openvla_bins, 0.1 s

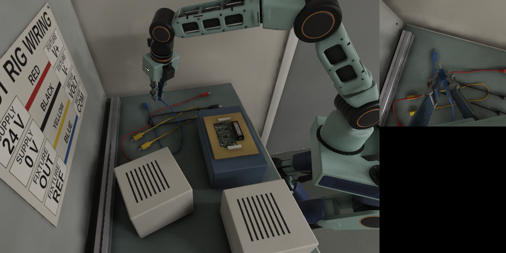R -115 -114 830, -18 51 84, 75 -49 45, 11. Base. Camera 1447, -4 -70 -71

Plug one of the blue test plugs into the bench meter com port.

130 129 110 128 116 116 0 128 128 128
